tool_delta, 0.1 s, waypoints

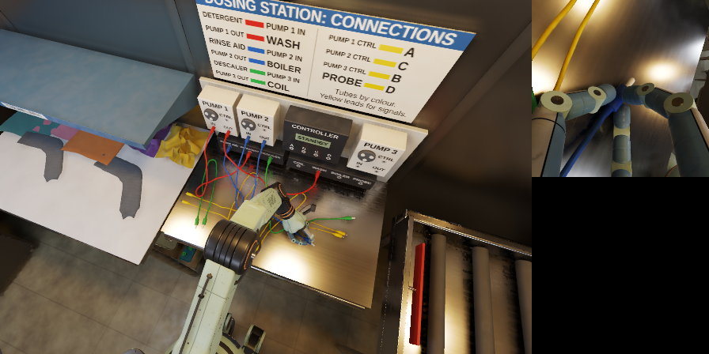R 145 992 259, 53 71 -46, -30 -35 -89, 11, tips 0 -14 145, 9 5 144, -13 9 146. Base. Camera 1909, -2 88 48, 100 2 0

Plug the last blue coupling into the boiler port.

R505501497501500499489t500504499i497498499m506493496 B500500500
